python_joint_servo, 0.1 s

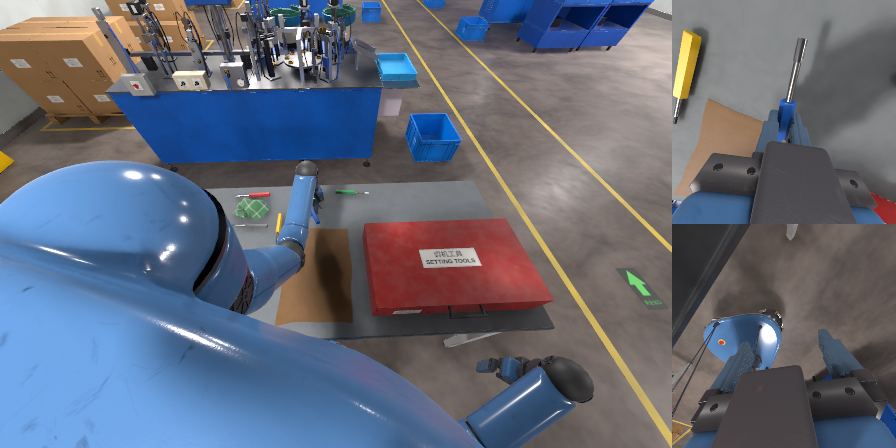R joints 28 -9 117 0 -109 -28, 342 -353 837, 0 0 -100, 0 -100 0, 94. L joints 26 26 76 0 -102 31, 541 438 856, 0 0 -100, 83 -55 0, 19. Torso joints 695. Base. Head 32 55. Camera 92 38 1610, 49 30 -82, 53 -85 0
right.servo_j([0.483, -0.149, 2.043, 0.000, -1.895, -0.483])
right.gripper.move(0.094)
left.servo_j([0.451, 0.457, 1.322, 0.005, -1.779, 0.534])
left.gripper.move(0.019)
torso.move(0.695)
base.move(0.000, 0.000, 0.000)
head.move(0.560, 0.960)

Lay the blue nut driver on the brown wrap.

left.servo_j([0.443, 0.411, 1.397, 0.005, -1.807, 0.673])
left.gripper.move(0.013)
base.move(0.000, 0.000, -0.001)
